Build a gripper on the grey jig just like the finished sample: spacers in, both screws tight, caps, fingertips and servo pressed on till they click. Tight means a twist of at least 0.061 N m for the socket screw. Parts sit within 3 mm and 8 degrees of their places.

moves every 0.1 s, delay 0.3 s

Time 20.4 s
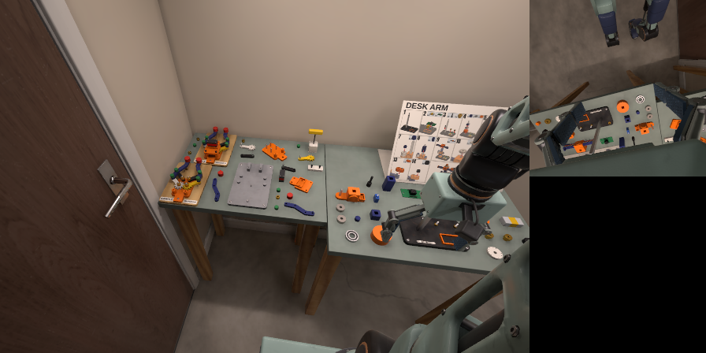C547 R585623319500600500401500513138e546500262

hold
B501501500
B503504500
B506509500
B510513500
B513517500
B516522500
B518525500
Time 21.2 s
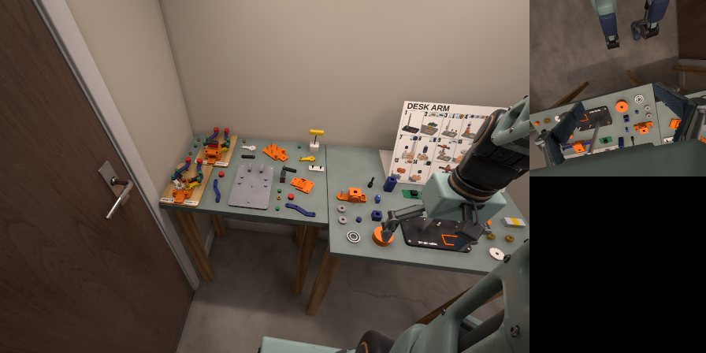C546 R585623319500600500401500513138e545500262

B520528500
B523531500
B524532500
B526534500
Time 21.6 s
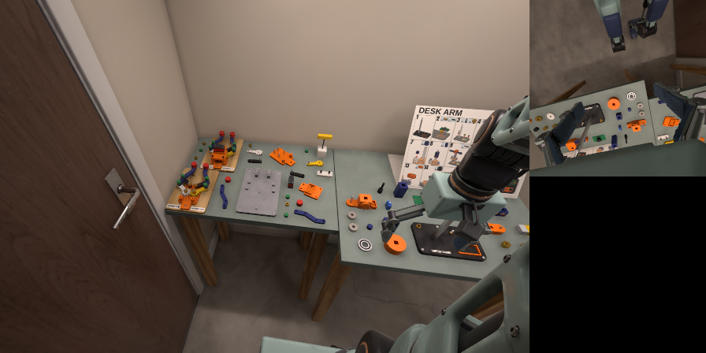C547 R585623319500600500401500513138e546500262

B527536499
B528538499
B528538500
B527537500
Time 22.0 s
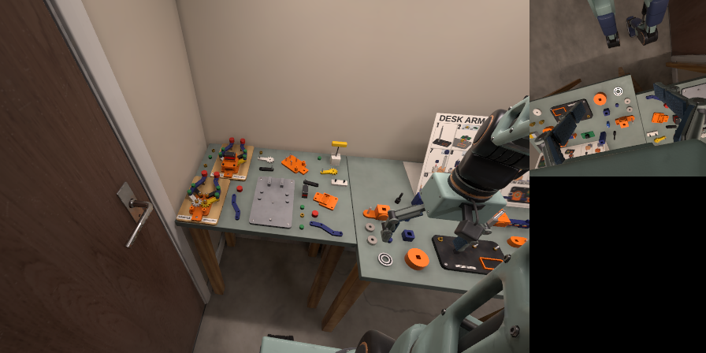C547 R585623319500600500401500513138e546500262

B527537500
B526536500
B525534500
B524532500
